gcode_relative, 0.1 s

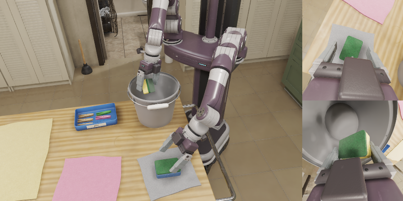R 516 -16 977, 21 -8 -97, 97 -7 22, 94. L 742 257 876, 57 -36 -74, -54 -84 0, 94. Camera 1236 605 1658, -59 -50 -63, -61 79 -5

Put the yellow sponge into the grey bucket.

T1 G91 G1 X0.2 Y0.2 Z-0.8 A0.0 B0.0 C0.5 S94.0
